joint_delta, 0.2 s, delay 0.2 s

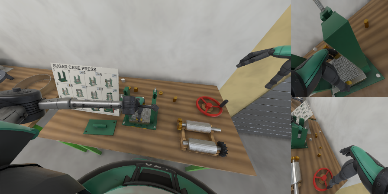R joints 22 75 0 103 108 -70 -28, 462 -340 341, 12 21 -97, 71 67 23, 96, tips 15 -12 123, 21 106 124, 4 106 125, -13 107 122, -28 104 102. L joints 58 50 -89 124 22 -75 86, 395 97 69, -2 -3 -100, -100 -2 2, 96, tips 15 17 120, 21 -113 120, 4 -112 124, -12 -107 122, -28 -105 102. Torso joints 341. Base. Head 10 48. Camera 94 13 573, 63 12 -77, 17 -98 -1

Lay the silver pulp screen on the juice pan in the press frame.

R502500499499500500500500t500500500i500500500 L499500499502490498503500t498489502i499515504m500515502 B500500500
